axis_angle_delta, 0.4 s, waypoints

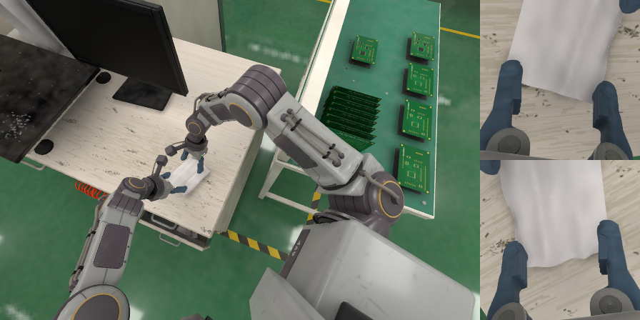R 461 -145 53, 3 47 -88, 100 -7 0, 64. L 467 -57 52, -3 -47 -88, -100 7 0, 64. Base. Camera 191 -46 682, 20 -30 -93, -83 -56 0

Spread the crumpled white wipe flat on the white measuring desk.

right position: 0.2 0.1 -1.4; rotation: -0.01 0.01 -1.00 3.2
left position: 0.6 -0.6 -1.2; rotation: 0.00 -0.01 -1.00 3.2
base: 0.0 0.0 0.0
